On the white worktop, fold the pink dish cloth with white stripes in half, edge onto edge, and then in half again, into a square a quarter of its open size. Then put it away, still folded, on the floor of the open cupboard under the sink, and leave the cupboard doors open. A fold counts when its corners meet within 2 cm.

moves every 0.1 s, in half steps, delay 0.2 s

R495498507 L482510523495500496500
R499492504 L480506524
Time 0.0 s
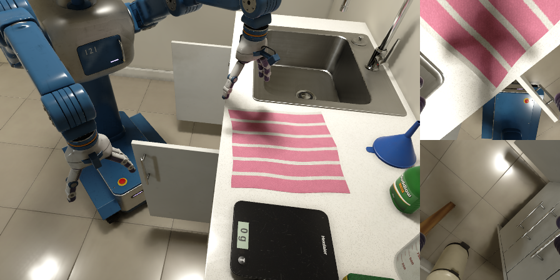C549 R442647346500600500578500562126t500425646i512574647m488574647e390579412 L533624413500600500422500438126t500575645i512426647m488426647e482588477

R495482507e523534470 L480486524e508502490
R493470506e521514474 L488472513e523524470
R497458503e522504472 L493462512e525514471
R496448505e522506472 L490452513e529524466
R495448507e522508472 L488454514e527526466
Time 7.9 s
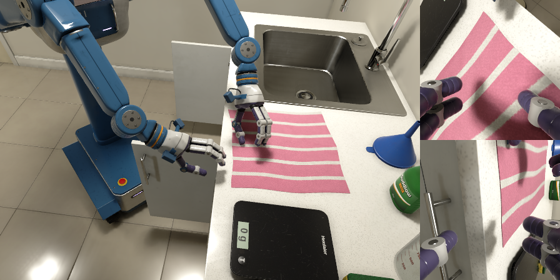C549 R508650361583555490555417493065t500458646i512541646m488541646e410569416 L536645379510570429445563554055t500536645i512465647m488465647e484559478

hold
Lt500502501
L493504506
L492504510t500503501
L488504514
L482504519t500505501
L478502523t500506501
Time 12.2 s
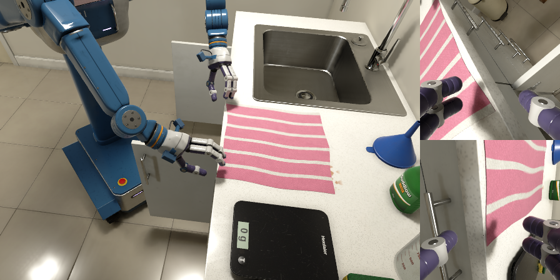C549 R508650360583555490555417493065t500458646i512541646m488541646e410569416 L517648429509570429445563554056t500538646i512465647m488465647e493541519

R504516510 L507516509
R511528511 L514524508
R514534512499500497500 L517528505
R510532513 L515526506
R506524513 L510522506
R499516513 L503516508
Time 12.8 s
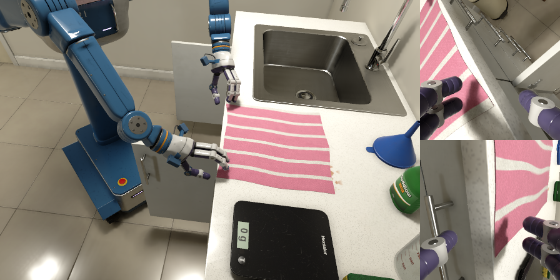C549 R511656361583555490555416493065t500458646i512541646m488541646e412574415 L520652429509570429445563554056t500538646i512465647m488465647e497544518

R496512511 L497514507
hold
hold
R491498511500498500500
hold
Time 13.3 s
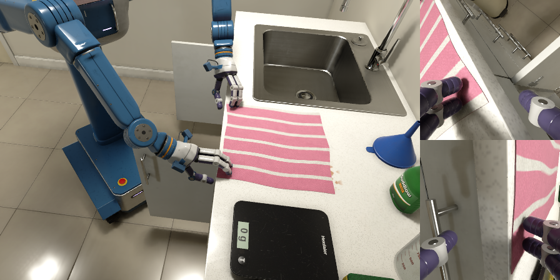C549 R513660361583554490554416494065t500458646i512541646m488541646e413579414 L522656428509570429445563554056t500538646i512465647m488464647e499547516

hold
R488496513t500505500i500495500m500495500 L493500508t500495500i500505500m500505500
R487494512 L491498507
R487492512t500505500 L490496504t500495500i500505500
R488492513t500505500i500495500m500495500 L488496504t500494500i500505500m500505500
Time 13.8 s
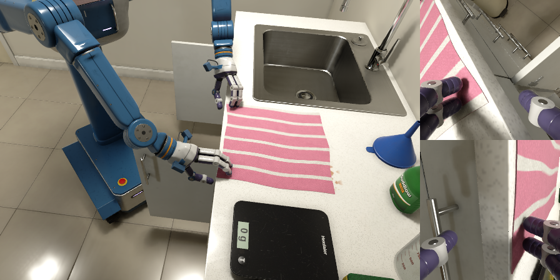C549 R513660361583555490554416494064t500459646i512541646m488541646e413579414 L522656428510570429445563554055t500537646i512465647m488464647e499547516

R488492513t500505500i500495500m500495500 L488496504t500494500i500505500m500505500
R488492513t500505500i500495500m500495500 L489496506t500494500i500505500m500505500
R488492513t500505500i500495500m500495500 L489496506t500494500i500505500m500505500
R487492512t500505500i500495500m500495500 L489496506t500494500i500505500m500505500
R487492510t500505500i500495500m500495500 L490494504t500494500i500505500m500505500
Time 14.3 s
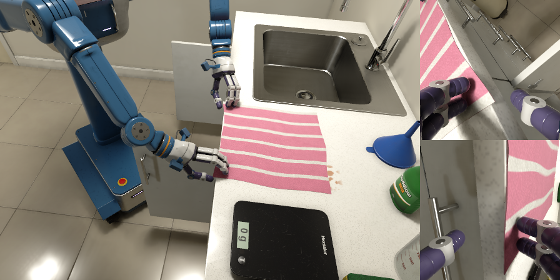C549 R512659361583555490554416494050t500467646i512534647m488534646e413577414 L520655428510570429445563554040t500529646i512473647m488470647e497546514

R487492510t500506500i500495500m500495500 L490494504t500494500i500505500m500505500
R489492511t500506500i500495500m500495500 L490496504t500494500i500505500m500505500
R488492513t500506500i500495500m500495500 L490496504t500494500i500505500m500505500
R488492513t500506500i500495500m500495500 L489496506t500494500i500505500m500505500
R489492511t500506500i500495500m500495500 L489496506t500494500i500505500m500505500
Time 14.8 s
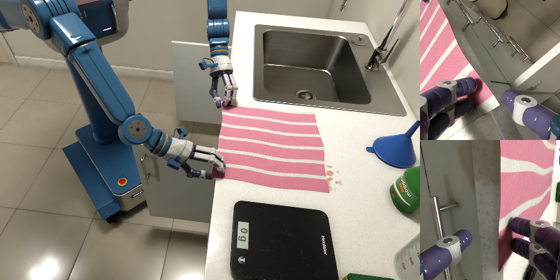C549 R511657361583555490554416494035t500474646i512527647m488527647e412575414 L518654427510570429445563554025t500520646i512480647m488476647e495544513

R489492511t500506500i500495500m500495500 L491496505t500494500i500505500m500505500
R489492511t500506500i500495500m500495500 L494496504t500494500i500505500m500505500
R489492511t500506500i500495500m500495500 L499496504t500494500i500505500m500506500
R489492511t500506500i500495500m500495500 L500494504t500494500i500505500m500506500
Rt500506500i500495500m500495500 L500494504t500494500i500505500m500506500
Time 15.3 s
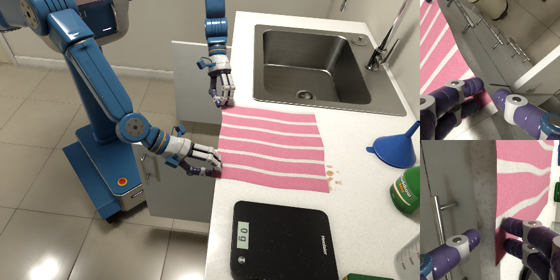C549 R509656361583555490554416494020t500483646i512520647m488520647e411573415 L517653427510570429445563554009t500511646i512486647m488483647e493543512

R494492510t500506500i500495500m500495500 L499496504t500494500i500505500m500506500
R496492509t500506500i500495500m500495500 L499498504i500505500m500506500
R498492510t500506500i500495500m500495500 Li500505500m500506500
R498494510t500506500i500495500m500495500 Li500506499m500507499
R496494509t500505500i500495500m500495500 Lt500497499i500504500m500503499
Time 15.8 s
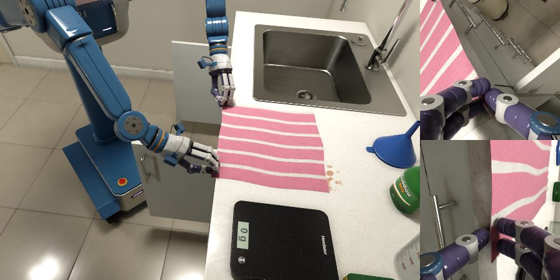C549 R509654361583555490554416494004t500492646i512513647m488513647e411572415 L518652426510570429445563554000t500503646i512493647m488490647e493542512

R496496509i500495500m500495500 Lt500492496i500506498m500507497
Ri500494500m500494500 Li500505497
Ri500493499m500493499 Lt500492496m500508497
Ri500493499m500493499
Rt500504498i500496498m500496498
Rt500509496i500493497m500493497
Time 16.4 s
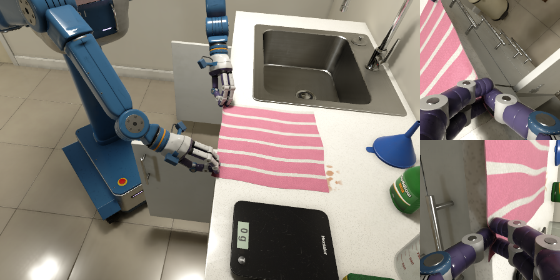C549 R510653361583555490554416494000t500495647i512508648m488508648e411571415 L518652426510570429445563554000t500502646i512495647m488491648e493542512

hold
hold
Rt500509496
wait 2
R494478510 L497482507497498497500
R494454510 L500462506495496496500
R496428511i500492497m500492497 L500438506495496496500i500506498
R493418512t500510495 L497426507495496496500t500492496m500508496
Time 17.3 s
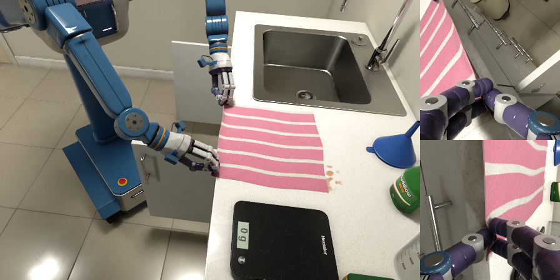C549 R510651361583555490554416494000t500496647i512507648m488507648e411570416 L518650426511569428445564553000t500502646i512495647m488492648e492542513

R491430511t500511494i500491496m500491496 L495436507499498497500t500491495i500507497
R491450511t500512494i500490496m500491496 L495456507502498501500t500490495i500508497m500509496
R493468508t500512494m500490496 L497472503503500503500t500489495i500508496m500510496
R494478509t500513493i500489495m500489495 L497482503i500509496
R494480509t500514493 L496484505501500503500t500488494m500511496
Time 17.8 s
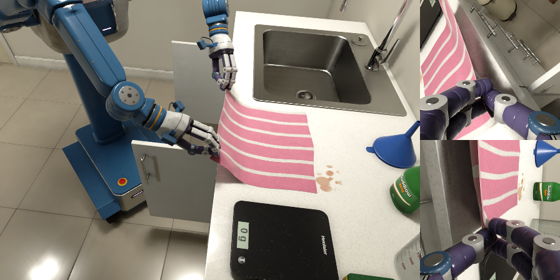C549 R509635362583555490554416494000t500496646i512506648m488507647e408560420 L518634426513568428445565552000t500502646i512495647m488492647e486534521

R492482510i500488495m500488495 L495486507504500501500t500487493i500510495m500512495
R492482510t500515492i500488494 L496484505504500501500
R493484508t500516491i500487494m500487494 L497486503t500486492i500511495m500513494
R494486509t500517491m500486494 L497486503501502503500t500485492i500511495
R494486509t500518490i500486493m500486493 L497484503503502503500t500485491i500512494m500514493
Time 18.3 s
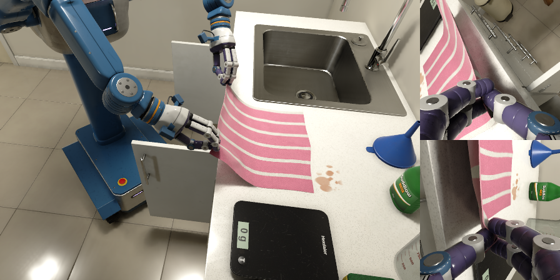C549 R508630362583555490554416494000t500496646i512506647m488506647e407557421 L518630425511570430444563554000t500501646i512496646m488492648e483532523

R492484510m500485493 L497482503503502503500t500484491i500513494m500515493
R490482509t500519490i500485493 L497482503503500503500t500483490
R490478509t500520489m500484493 L495478502504502506500i500514493m500516492
R492476510t500520488i500484492m500483492 L497474503506502507500t500482489
R490470509t500521488 L496466505510502508500t500481489i500515493m500517492
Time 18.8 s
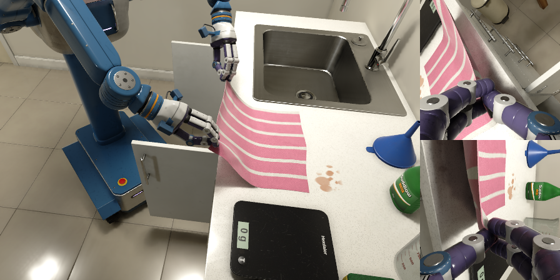C549 R508626362583555490554416494000t500497646i512505647m488506647e406555422 L517626425508572431443560556000t500501645i512496646m488493647e481530524

R488462508t500522487i500483491m500482491 L496458505513504510500t500481488i500515492m500517491
R485448509 L493444506516504513500t500480488i500516492m500518491
R484434509498500499500t500523486i500482491m500481491 L491430505522504515500t500479487i500516491
R479424509t500524485i500481490m500480490 L487418506524500514500i500517491m500519490
R477412508 L485408505527498513500t500478486m500520490
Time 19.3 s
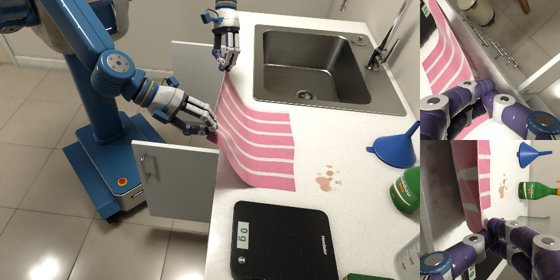C549 R506616362583554490554416494000t500497646i512505647m488506647e403550424 L516615425499580439440548564000t500500645i512497646m488493647e475528523

R477406510t500525484i500481490m500479489 L483402504529492509500t500478485i500518490
R477406508t500526483i500480489 L482402501528488505500t500477485m500521489
R479408509m500478489 L482406501525488502500t500477484i500519489
R480414507t500527482i500479488m500478488 L484414502522488500500t500476483m500522488
R484430509i500478488m500477488 L488430504517490500500i500520489
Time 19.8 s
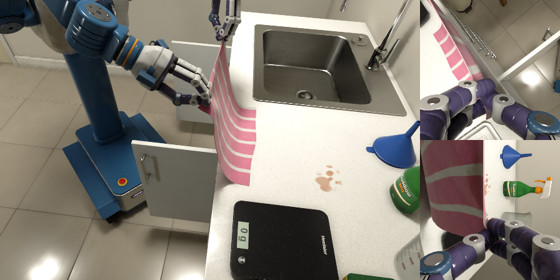C549 R501593362583554490554416495000t500498646i512505647m488506647e397541430 L513592426495592461433526569000t500500645i512497646m488493647e463524516

R489448506t500528481m500477487 L490448504514492502500t500475483m500522488
R493472506t500529480i500477487m500476487 L494472504t500475482i500521488m500523487
R496490505 Lt500474482
Rt500530479i500477486m500475486 Lt500474481i500521487m500524487
Rt500530478i500476486 Li500522487m500524486
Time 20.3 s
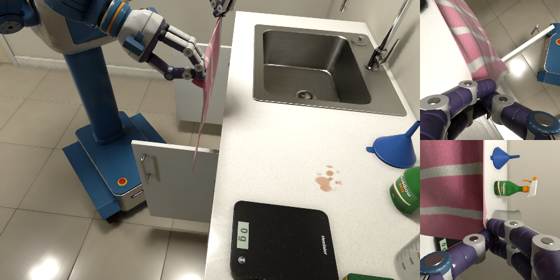C549 R499579363583554490554416494000t500498646i512504647m488506647e392536432 L510578426497596472428517567000t500499644i512498646m488494646e458524510

Rt500531478m500474485 Lt500473480m500525486
Rt500531477i500475485 Lt500473479i500522486
Li500521487
Lt500474480
hold
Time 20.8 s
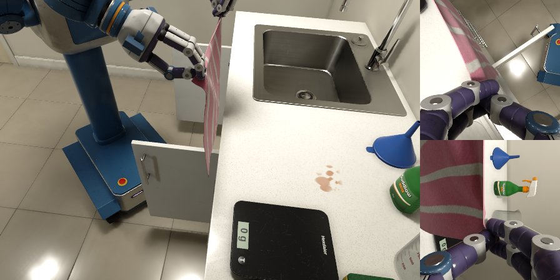C549 R499579363583554490554416494000t500498645i512504646m488506647e392536432 L511578426497596472428517567000t500497643i512501644m488494646e458524510

hold
hold
hold
hold
R500514506 L501520503500500494500
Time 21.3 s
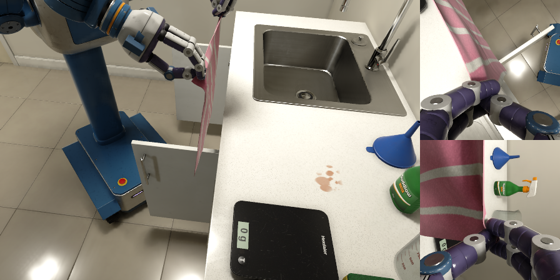C549 R499579363583554490554416494000t500498645i512504646m488506647e392536432 L511578426497596472428517567000t500497643i512502644m488494646e458524510

R509530506 L507540503500502489500
R527534502 L525544502491508490500
R543526500500500500500 L545534501480512492500
R553516502 L558518502469510496500i500518489
R554504505499500497500m500474485 L561504503464510498500
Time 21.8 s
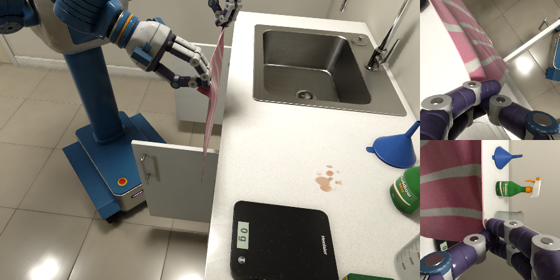C549 R503585362583554490554416494000t500498645i512504646m488506647e395539430 L514586425501595468432524569000t500496642i512502643m488494647e459524510

R554498505499500491500 L561496503464508494500
R554498505499500487500 L562498501465504490500
R555508503498500478500 L565504498469500485500
R557518503497498471500 L570514498473498482500
R550528505496498468500 L563524499478498485500
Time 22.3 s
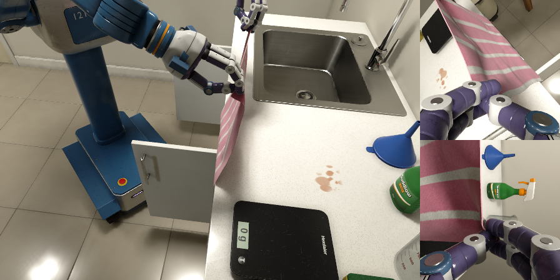C549 R519586361586550490550413494000t500498645i512503646m488505647e404551425 L531587424502581441438548563000t500496642i512502643m488494647e473526522

R536530508497498471500 L549526500485500490500
R520526510498500473500 L535522503490500492500
R508522512497500480500 L525514503492500493500
R497512514498500488500 L511506504t500476482
Lm500525485
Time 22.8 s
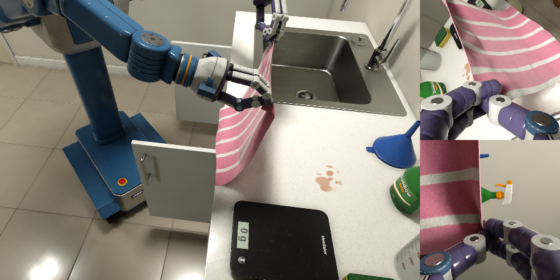C549 R533592359595528489528404497000t500498645i512503646m488505647e411565420 L545593422509570429444563555000t500495642i512503643m488494647e483532527

hold
L498496506500498500500
hold
Lt500477482
hold
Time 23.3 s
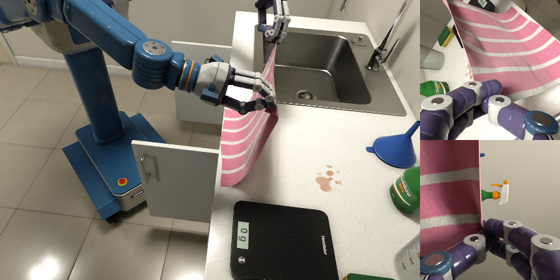C549 R534593358596525489525403497000t500498645i512503646m488505647e412568419 L546594422510569428445564554000t500495642i512503643m488494647e485533527

R482502519 L497498507
hold
hold
hold
R483502517
hold
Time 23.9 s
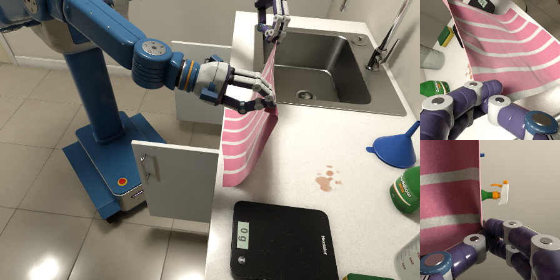C549 R534593359596525489525403497000t500498645i512503646m488505647e412567419 L546594422510569428445564554000t500494642i512504643m488494647e485533527

Li500516490
hold
hold
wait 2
R487520510498502495500 L500510500
R491538505497506492500 L500522494
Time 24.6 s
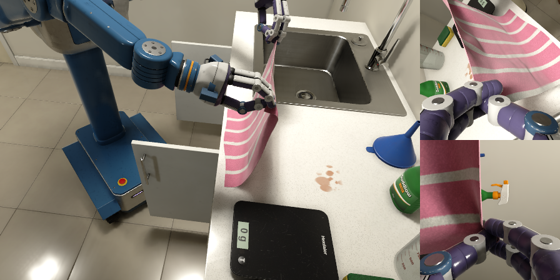C549 R534593359596525489525403497000t500499645i512503646m488505647e412567419 L546594422510569428445564554000t500494642i512504643m488494647e485533527

R495554502495510491500 L502532490
R495558502495510491500 L504538491
R495560507495512496500 L504544495
R494560510496512500500 L505550498
R491558516495512507500 L507554503
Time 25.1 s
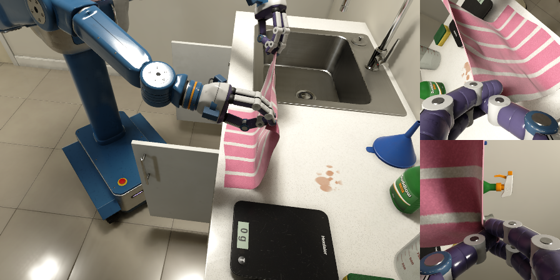C549 R536604355596519481519402499000t500499645i512503646m488505646e414572419 L547601419510569428445564554000t500494642i512504643m488494647e487534524

R488556519496512511500 L509556506
R485556520498510510500 L508556507
R483556521498508506500 L503558508
R478556521497504497500 L497558507
R477554521497502490500 L491556507
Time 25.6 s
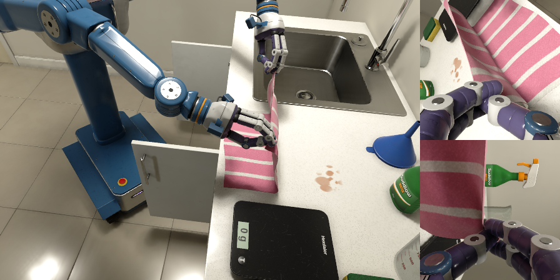C549 R539618355593525471526403500000t500499645i512503646m488505646e418580420 L549616418510569428445564554000t500494642i512504643m488494647e492539520

R475548520498500488500 L491548507
R475536520497500490500 L491538507
R477518519 L493522506
R481506520
hold
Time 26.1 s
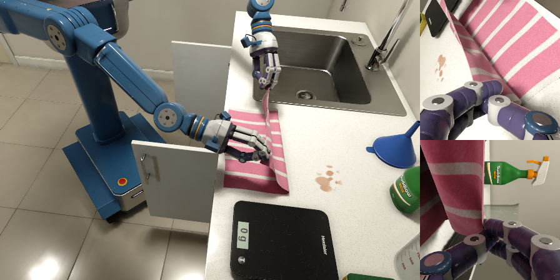C549 R538631355593518469520402502000t500499645i512503646m488505646e419588419 L547629418510569428445564554000t500494642i512504643m488494647e495543517

hold
hold
hold
hold
hold
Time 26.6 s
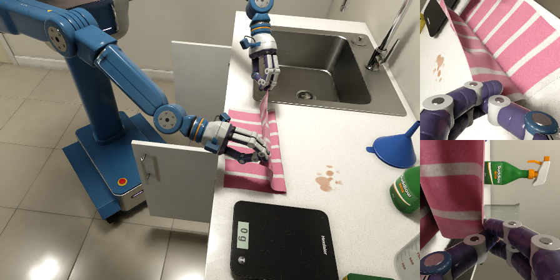C549 R538631355593518469520402502000t500499645i512503646m488505646e419589419 L547630418510569428445564554000t500494642i512504643m488494647e496544517

hold
hold
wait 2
R475502520502496505500 L489504506
R468508520506494513500 L480510507
R465512518506494517500 L475514507
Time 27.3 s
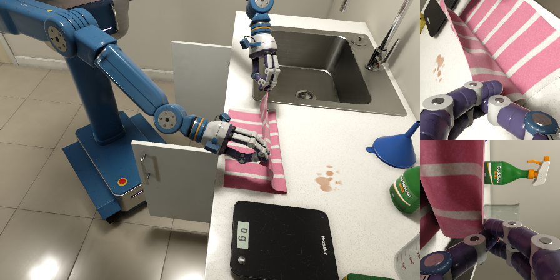C549 R538631355593518469520402502000t500499645i512503646m488505646e419589419 L547630418510569428445564554000t500494642i512504643m488494647e496544517

R465512518506494517500 L475514507
R467512519506494517500 L476516506
R467512519507494516500 L478514506
R464512520507494516500 L475516507
R462514519507494516500 L475516507
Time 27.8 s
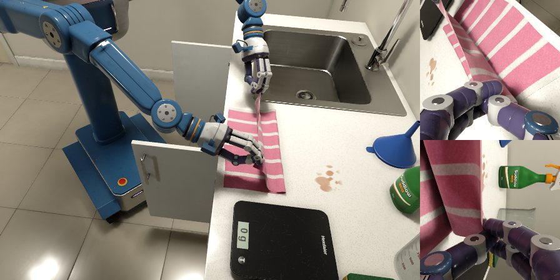C549 R535635355591532475533406499000t500499645i512503646m488505646e417585417 L542634419510569428445564554000t500494642i512504643m488494647e495543517

R459516520507494516500 L471522508
R458520520507494516500 L469526507
R458522518506492513500 L467528506
R458522518505492509500 L467528506
R458522520506492507500 L467530508
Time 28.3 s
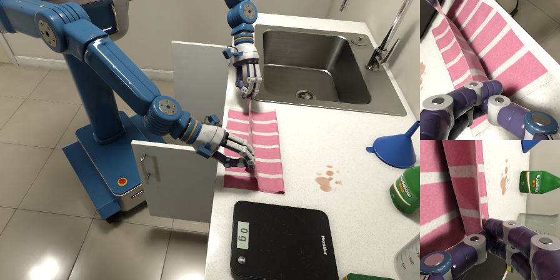C549 R530639355587546481546411495000t500499645i512502646m488505646e416584416 L535639420510569428445564554000t500494641i512504643m488494647e494542515

R460520518506494507500 L467530508
R463520517504494506500 L469528507t500478483
R467516517504494506500 L474524507
R474506517 L483514506
R480500518
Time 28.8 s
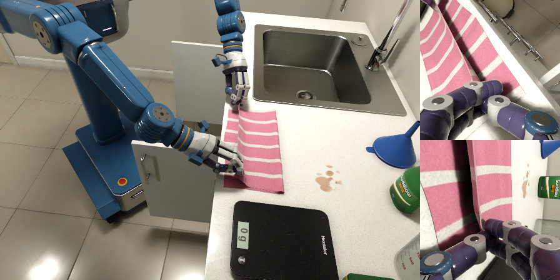C549 R524646355584553488553415494000t500499645i512502646m488505646e414584413 L528646420510569428445564554000t500494641i512504643m488494647e493543511

hold
hold
hold
hold
L494502504
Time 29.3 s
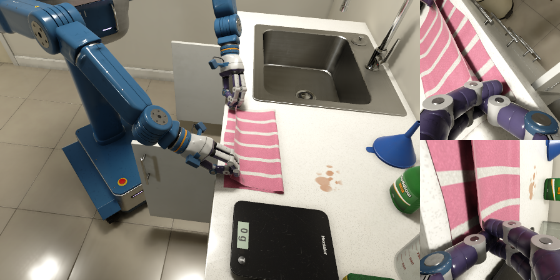C549 R523648356583555490555417494000t500499645i512502646m488505646e414583413 L526648420510569428445564554000t500494641i512504643m488494647e493543510

L494502504
hold
L496500505
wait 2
R483494517t500526481i500481488m500478487 L493498506t500482486i500512492m500522487
R481492516t500509492i500495495m500492494 L489496506t500500497i500497499m500507495
R479490515t500487499i500512500m500510499 L488494508t500521503i500481503m500489499
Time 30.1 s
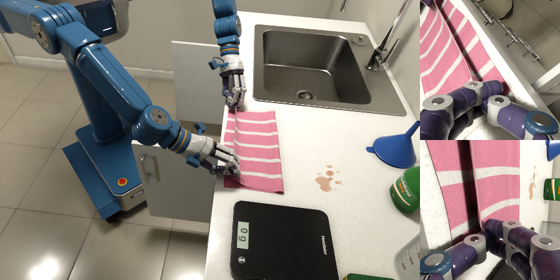C549 R523648356583555490555417494000t500499645i512502646m488505646e414583413 L526648420510569428445564554000t500494641i512504643m488494647e493543509

R479490515t500479501i500519501m500516500 L488496508t500524504i500476504m500483500
R481492516t500477502i500521502m500518501 L491496507t500530505m500480501
R485492516m500512502 L493496506t500532506i500477506m500484501
R485492516t500495501i500505501m500504501 L495496507t500514502m500494500
R485492516 L495496507t500503501m500499500
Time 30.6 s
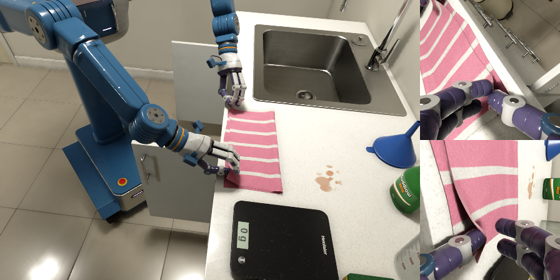C549 R521646356583555490555417494018t500482645i512517646m488517646e413581413 L524647420510569428445564554011t500513643i512488645m488481646e492542510

R485492516t500502500i500499500 L495496507t500496500m500502500
R485490516 L493494508m500502500
R479488515i500499500 L488492513i500499500
R472484515 L482488519
R461478517 L474482528
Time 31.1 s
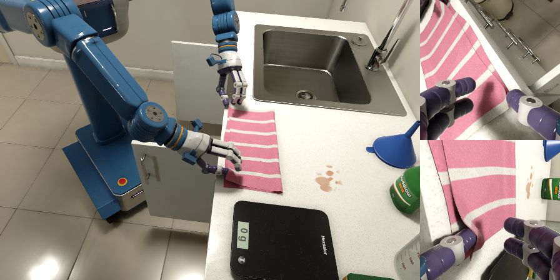C549 R520645356583555490555417494027t500477646i512522647m488521647e413579414 L524646420510569428445564554031t500525646i512478647m488476646e491541511

R455472516 L469476533
R457474517 L471478529
R468480515 L478484523
R480490511 L485494516
R489498511501500498500
